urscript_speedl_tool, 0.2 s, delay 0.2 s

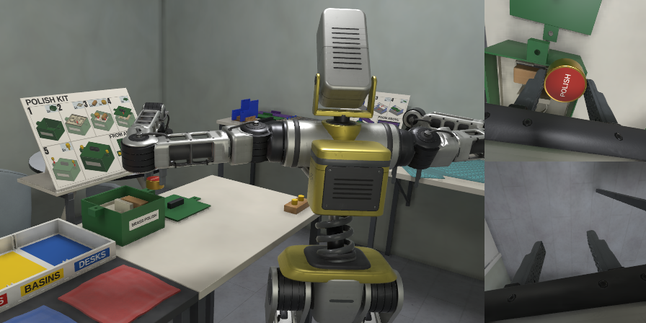R 547 447 1421, 0 100 0, -92 0 40, 60. L -253 456 1371, 0 100 0, 82 0 -57, 54. Base. Camera 610, 1 27 96, 100 -4 0

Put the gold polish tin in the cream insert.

speedl(in_tool([0.000, 0.000, 0.000, 0.00, 0.00, 0.00]), a=5) # right
rq_move(117) # right
speedl(in_tool([-0.146, -0.047, 0.007, 0.00, 0.00, 0.00]), a=5) # left
rq_move(161) # left
set_base([0.000, 0.000, 0.00])
